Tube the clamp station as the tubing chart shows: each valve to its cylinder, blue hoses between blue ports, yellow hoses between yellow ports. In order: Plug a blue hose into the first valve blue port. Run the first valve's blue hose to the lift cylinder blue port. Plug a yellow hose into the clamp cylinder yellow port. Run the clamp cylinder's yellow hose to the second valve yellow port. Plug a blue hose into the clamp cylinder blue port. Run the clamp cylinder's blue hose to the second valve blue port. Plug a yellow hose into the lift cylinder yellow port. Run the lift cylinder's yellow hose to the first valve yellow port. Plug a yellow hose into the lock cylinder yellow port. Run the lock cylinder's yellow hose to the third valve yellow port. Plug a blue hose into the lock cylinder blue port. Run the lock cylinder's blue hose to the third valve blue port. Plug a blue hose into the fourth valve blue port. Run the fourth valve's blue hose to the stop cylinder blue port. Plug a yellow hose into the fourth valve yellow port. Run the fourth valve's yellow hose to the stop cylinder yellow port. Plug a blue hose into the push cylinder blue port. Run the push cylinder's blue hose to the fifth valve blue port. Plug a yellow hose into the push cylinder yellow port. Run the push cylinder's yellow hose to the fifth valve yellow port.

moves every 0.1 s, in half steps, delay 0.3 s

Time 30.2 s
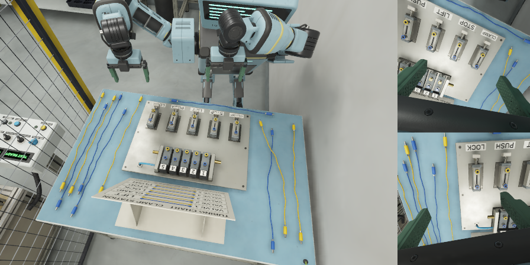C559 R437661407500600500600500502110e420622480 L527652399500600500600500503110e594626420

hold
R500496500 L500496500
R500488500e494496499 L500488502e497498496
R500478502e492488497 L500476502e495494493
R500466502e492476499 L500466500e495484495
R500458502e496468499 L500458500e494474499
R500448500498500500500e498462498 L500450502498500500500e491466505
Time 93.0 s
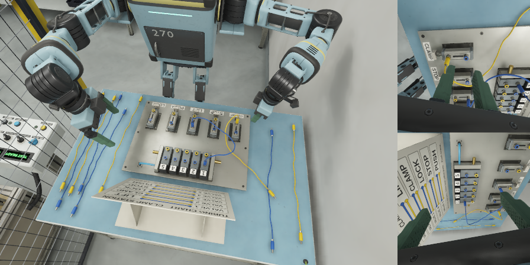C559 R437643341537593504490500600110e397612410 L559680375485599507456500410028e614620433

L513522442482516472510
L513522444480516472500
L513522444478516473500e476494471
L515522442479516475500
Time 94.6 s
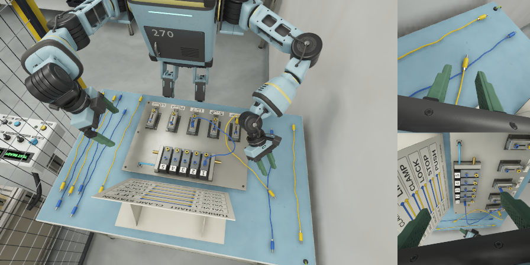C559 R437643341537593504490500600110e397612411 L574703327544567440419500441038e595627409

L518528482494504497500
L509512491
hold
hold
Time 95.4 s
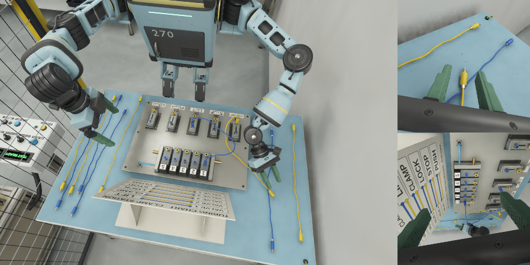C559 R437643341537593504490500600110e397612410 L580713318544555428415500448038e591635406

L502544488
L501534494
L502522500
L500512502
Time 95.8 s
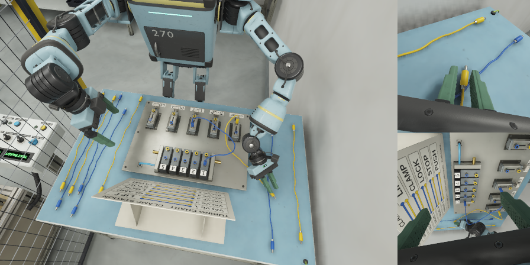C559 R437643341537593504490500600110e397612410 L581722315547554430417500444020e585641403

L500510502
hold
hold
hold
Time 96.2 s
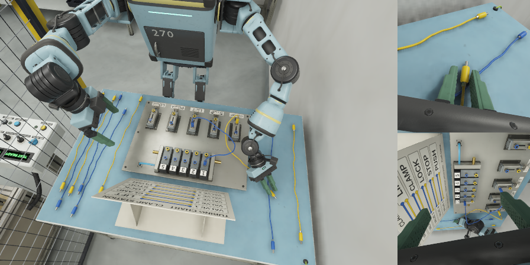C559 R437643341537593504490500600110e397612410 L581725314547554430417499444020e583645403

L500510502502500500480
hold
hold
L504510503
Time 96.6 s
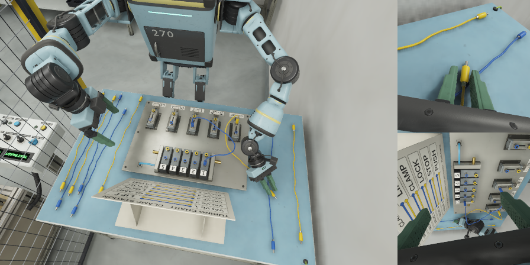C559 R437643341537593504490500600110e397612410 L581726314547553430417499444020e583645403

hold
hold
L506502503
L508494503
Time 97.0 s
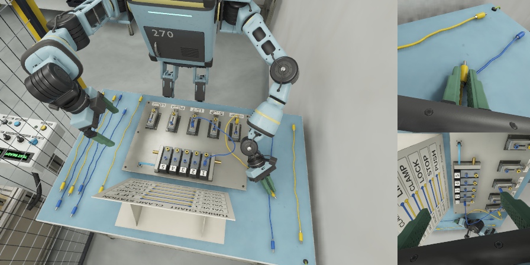C559 R437643341537593504490500600110e397612410 L580725314547553429417499444011e582645403

L517488504504498499500
L520482501504498501500e510480503
L522494501504496501500e504488501
L521512503e498502500
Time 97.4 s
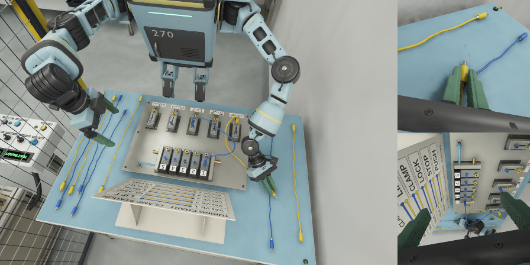C559 R437643341537593504490500600110e397612410 L581725314547554430417500444011e583644403

L510522503
L504514499
hold
hold
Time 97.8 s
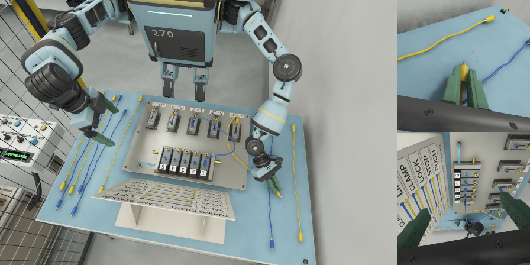C559 R437643341537593504490500600110e397612411 L586725315548556432418501442011e584642403

hold
hold
L500500500500500500500
hold
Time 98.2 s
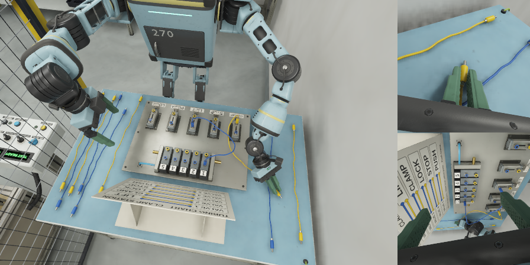C559 R437643341537593504490500600110e397612411 L586725315548555432418501442011e584643403

hold
hold
L500500500500500500517
hold
hold
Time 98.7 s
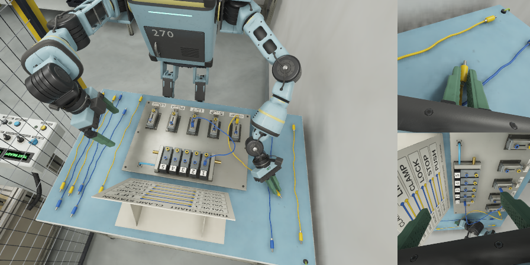C559 R437643341537593504490500600110e397612411 L586725315548555432418501442011e584643403

hold
hold
L498494502502500500500
L497482504
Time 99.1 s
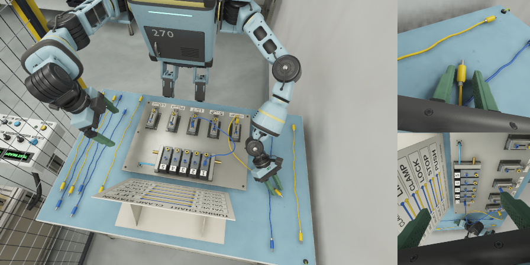C559 R437643341537593504490500600110e397612411 L586725315548555432418501442028e584643403

L492464513
L483452522
L479456523
L483472520498498502500
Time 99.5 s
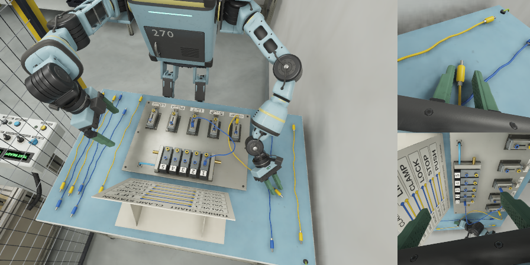C559 R437643341537593504490500600110e397612411 L585724315548555432418501442028e585642403

L490486513
L497494504500500500500
L500500500
hold
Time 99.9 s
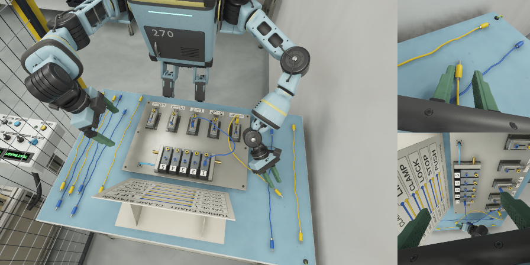C559 R437643341537593504490500600110e397612411 L582715320548555432419500442028e590637406

L500502500
L507510493500498500500
L516518484500496500500
L521532477500494498500
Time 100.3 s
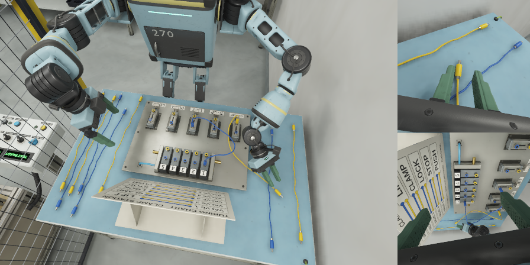C559 R437643341537593504490500600110e397612411 L581714320548555432419500442028e590636406

L525542475498492498500
L518544482
L509536491
L504524497
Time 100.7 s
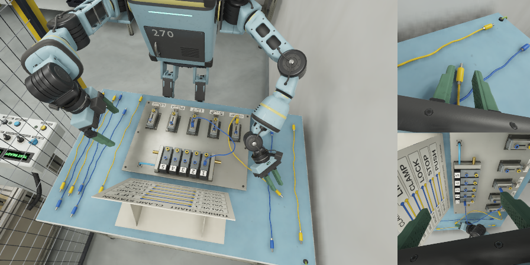C559 R437643341537593504490500600110e397612411 L585720317551555434421501439028e587639404

L500514500
L500508500
hold
hold
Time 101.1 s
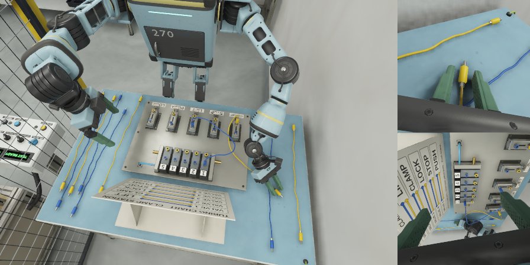C559 R437643341537593504490500600110e397612411 L587726315552554434422500438028e582645403

hold
L500506502500500502471
hold
hold
hold
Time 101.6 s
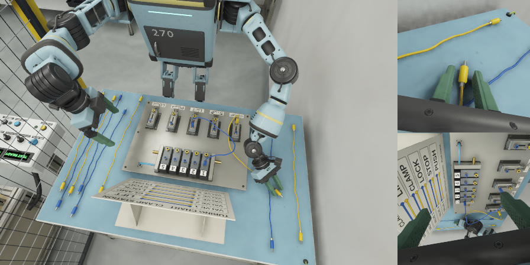C559 R437643341537593504490500600110e397612411 L587726315553554434422501438029e582645403

hold
L496506497
hold
hold
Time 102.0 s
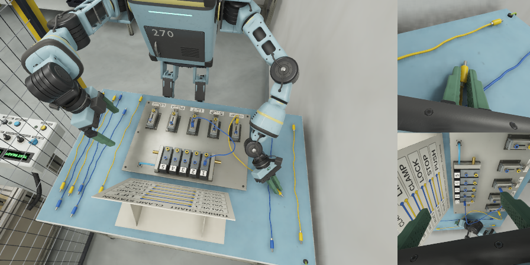C559 R437643341537593504490500600110e397612411 L587726315553553434422500438011e582645403

L496500499
L496488499502500502500e502484498
L498466498504500503500e512468498
L496444501505498505500
L491430509511496509500
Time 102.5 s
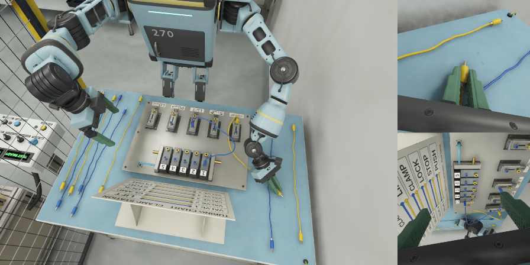C559 R437643341537593504490500600110e397612411 L587726315553554434422500438011e582645403

L483414512516494512500
L474406518520494516500
L467406523521494519500
L463406525523494519500e515442510
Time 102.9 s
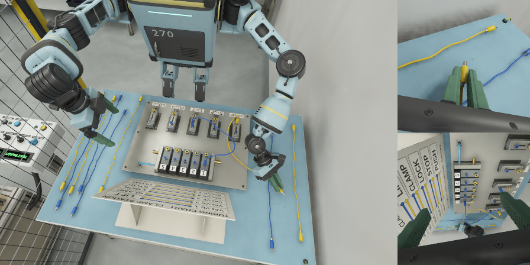C559 R437643341537593504490500600110e397612411 L586716316551559437423500437011e587637404

L459408528523492519500e507442507
L458408530523492521500
L456410530523492521500
L452410531523492521500
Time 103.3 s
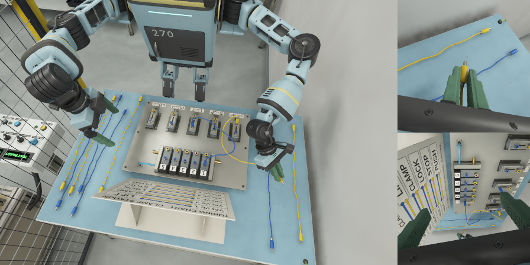C559 R437643341537593504490500600110e397612411 L579696320545573449426500433011e592624407

L444414532523494521500
L433422531523494523500
L421432529523492523500e467466482
L409448526523492525500e459468477
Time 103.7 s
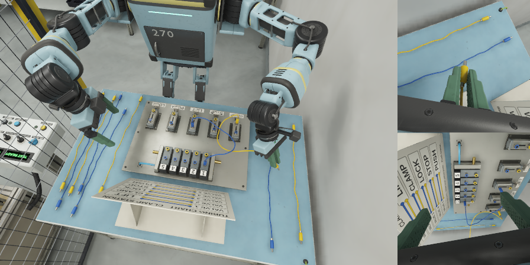C559 R437643341537593504490500600110e397612411 L570676326535586464430500429011e593615408

L398462525523492525500
L394474524521492525500
L390484521521490525500
L388488521522492527500
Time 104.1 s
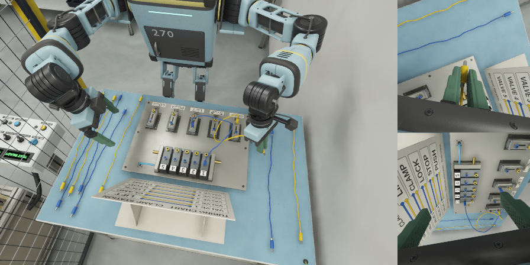C559 R437643341537593504490500600110e397612411 L553662333521596481434500425011e587608405

L388490521522492529500e446504471
L389500519522492529500e449508477
L395514516520492530500e452520476
L409540510520492530500e463536481
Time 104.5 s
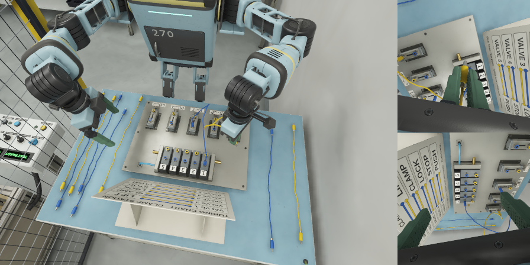C559 R437643341537593504490500600110e397612411 L530657337503600498439500421011e576607399

L428566503518492528500
L451584498518492528500
L473594493516492528500
L487602494516492526500
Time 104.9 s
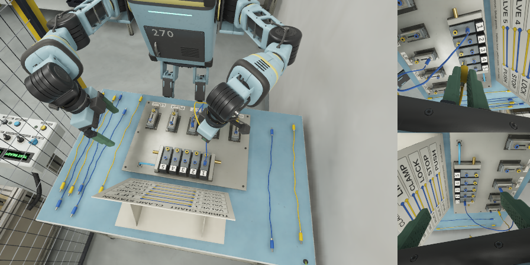C559 R437643341537593504490500600110e397612411 L508661341481597513443500418011e565611394

L496602499513494522500e500568502
L500594514508496517500e513556508
L506578528505496509500e528544514
L507552539e539528517
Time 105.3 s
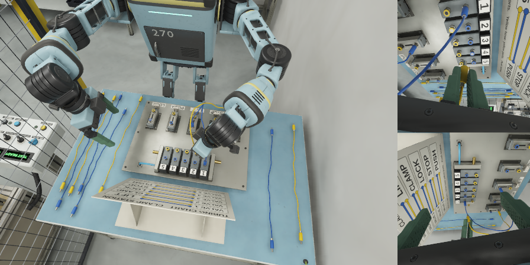C559 R437643341537593504490500600110e397612411 L500680340462589523448500414011e563627392

L508532545e545514518
L507514535e536502515
L505506522
L501500510500500502500
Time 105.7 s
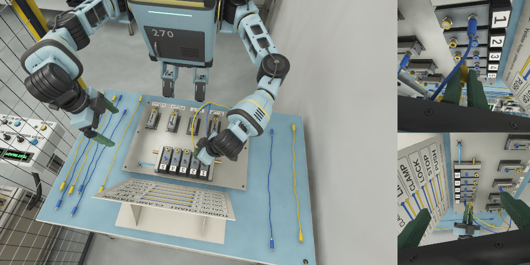C559 R437643341537593504490500600110e397612411 L501697345454585526451500413011e567637394

hold
hold
hold
hold
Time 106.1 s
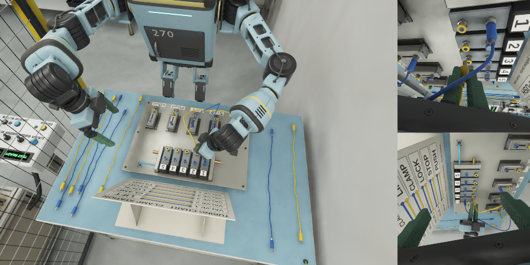C559 R437643341537593504490500600110e397612411 L502699351454585526451500413011e573637396

hold
hold
hold
L502514500
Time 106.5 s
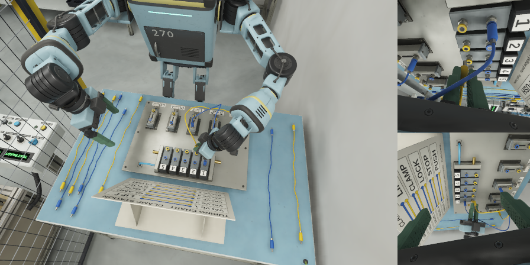C559 R437643341537593504490500600110e397612411 L502699351453584526451500413011e573637396

L504528499
L504528501
L502520500
L500514500
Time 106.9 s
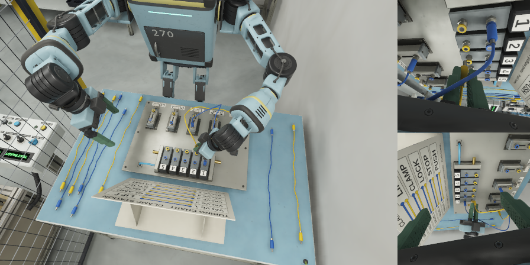C559 R437643341537593504490500600110e397612411 L502700351453584526451500413011e573638396

L500514500
L500514500
L500512500
L500510500
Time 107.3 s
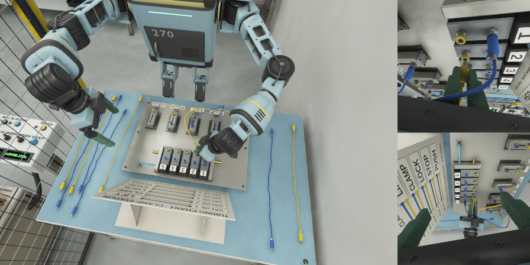C559 R437643341537593504490500600110e397612410 L502705351453584526451500413011e572640397

hold
hold
hold
L500512498
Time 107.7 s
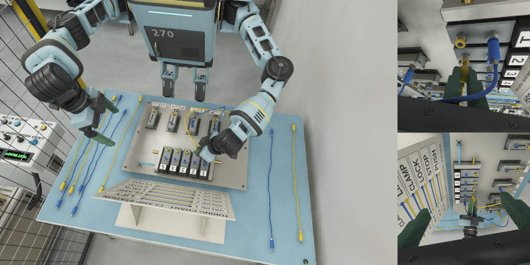C559 R437643341537593504490500600110e397612411 L502706351453584526451500413011e572641397

L500516498
L500518500
L500520500
L500524500
L500528500
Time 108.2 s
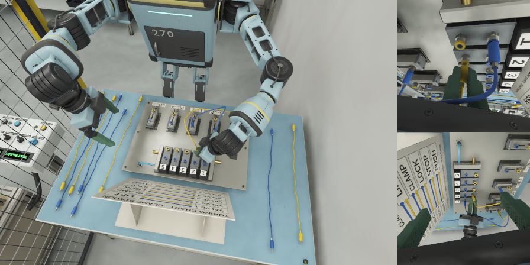C559 R437643341537593504490500600110e397612410 L502707351453584527450500413011e572642397

L500532500
L500528500
L500534500
L500538500
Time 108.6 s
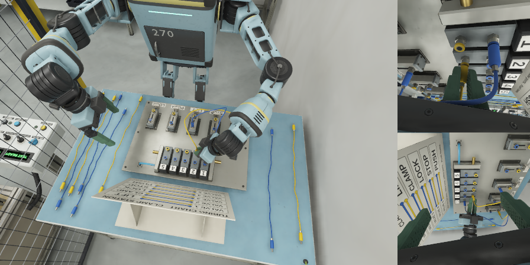C559 R437643341537593504490500600110e397612411 L502708351452584527451500413011e571643397

L500502498500500498500
R499502494
hold
hold
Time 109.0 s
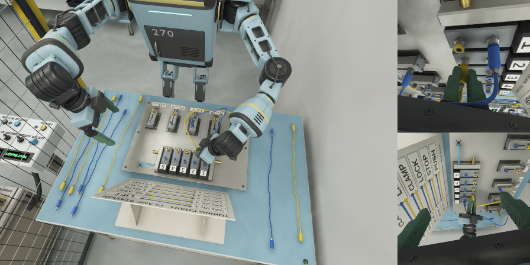C559 R437643341537593504490500600110e397612411 L502708351451583527450499413012e571643397

hold
hold
L500500500498498498500
L500498500
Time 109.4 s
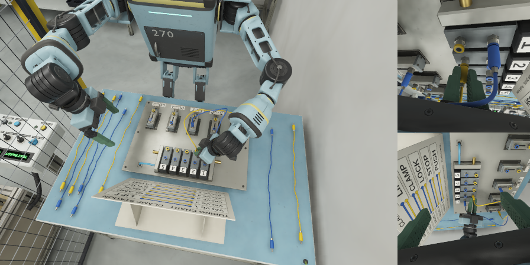C559 R437643341537593504490500600110e397612410 L502708351453584527450500413011e571643397

L502498500500500498500
hold
hold
hold
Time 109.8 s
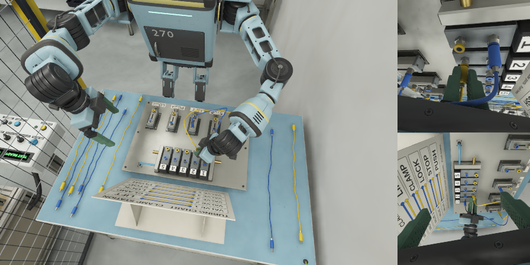C559 R437643341537593504490500600110e397612411 L502708351453584526451499413011e572643397

L500500500
hold
hold
hold
L500500500
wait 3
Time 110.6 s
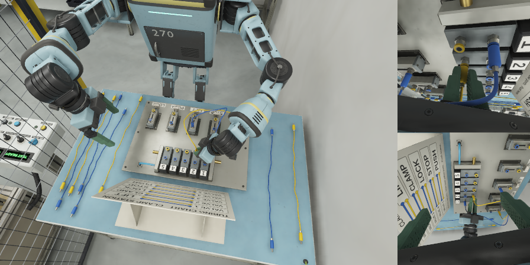C559 R437643341537593504490500600110e397612411 L502708351454585526451500413011e572643397

L500500500500500500517
hold
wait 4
L502496500
L508480497
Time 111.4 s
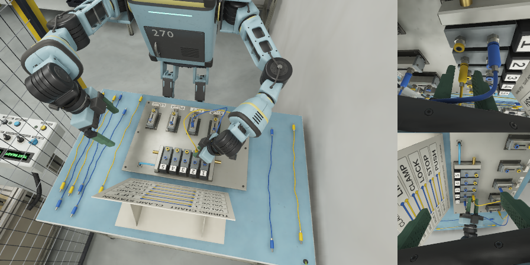C559 R437643341537593504490500600110e397612411 L502708351454585526451500413028e571643397

L515458492
L519436489497494496500
L519420489497488492500
L515420492494480487500e527444505
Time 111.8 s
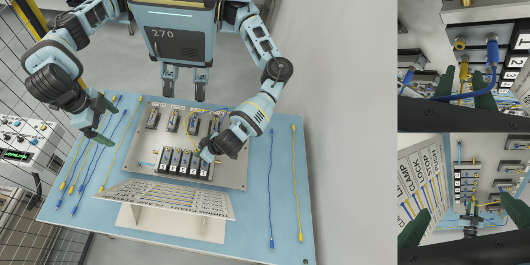C559 R437643341537593504490500600110e397612411 L503705351454585526451500413028e572642397

L509424495494474483500
L512430498493470481500
R500500500 L518434500493468479500
L531444502495468478500
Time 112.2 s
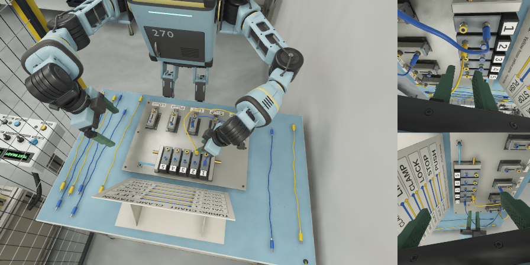C559 R437643341537593504490500600110e397612411 L507689348457589518461500408028e577633398

L543452504497468478500
L554466509499468478500e525462519
L560476512499468478500e527466521
L564486512501470478500e527472523
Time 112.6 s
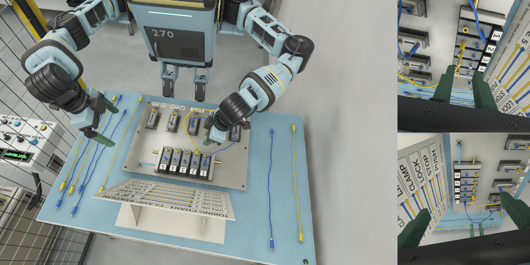C559 R437643341537593504490500600110e397612410 L512676349469595505484500401028e582623400

L568496513503470477500
L568494511503468477500
L568500511503468477500
L568498511505470479500
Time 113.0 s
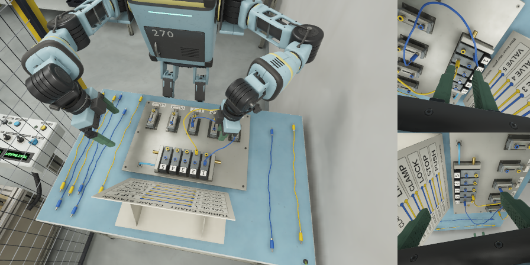C559 R437644341537593504490500600110e397612410 L525671351485599499507500400028e588616404

L568498513507470479500
L570502513509468479500
L568504513509468479500
L569508515510468481500e511494511
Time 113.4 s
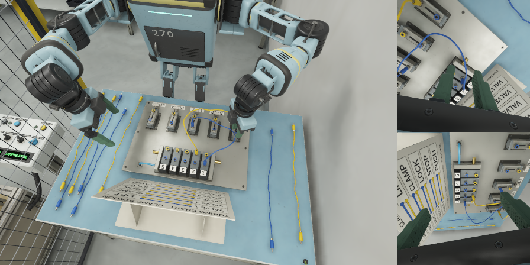C559 R437643341537593504490500600110e397612411 L540671353501600500530500405028e592614408

L567512519512468480500
L566518524514468482500
L564522526514470482500
L560530530514470482500
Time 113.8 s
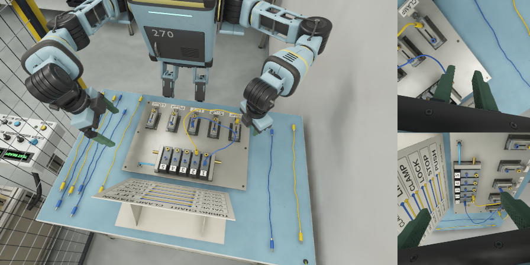C559 R437644341537593504490500600110e397612410 L555672357515599509552500415028e595613410

L557534533516468484500
L555536533516468486500
L553540533518468485500
L549544534519470487500e502516500
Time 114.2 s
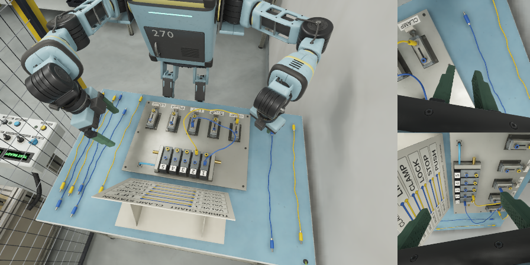C559 R437643341537593504490500600110e397612410 L568677363524594523570500429028e598615412

L545548534519470487500e500516498
L543552533519468489500
L541558533519468491500
L536560532521468493500
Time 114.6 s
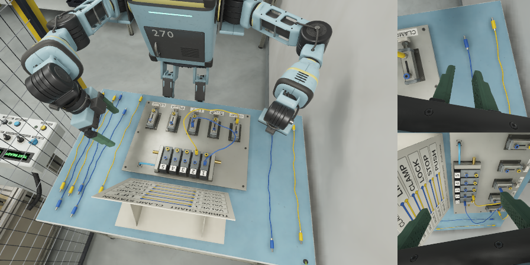C559 R437643341537593504490500600110e397612410 L579686370525587541585500447028e599619413

L532562530521470493500
L528566527519472493500
L523568525516476496500
L517556522510484499500
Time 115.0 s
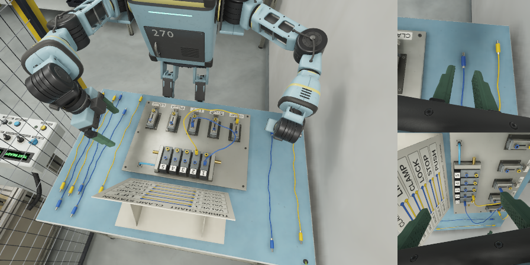C559 R437643341537593504490500600110e397612411 L588698377518578560595501469028e599625412

L512540517506492499500
L505520507
hold
hold
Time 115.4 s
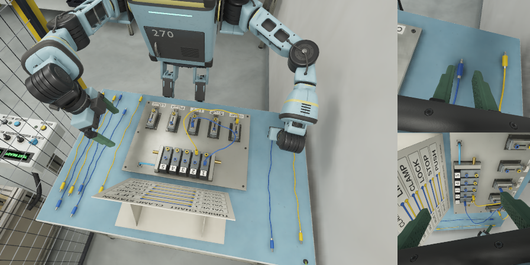C559 R437644341537593504490500600110e397612410 L592711382511571570599500484028e596634410

hold
L500502502
L501514510e502498502
L501526520
L499540526500498498500
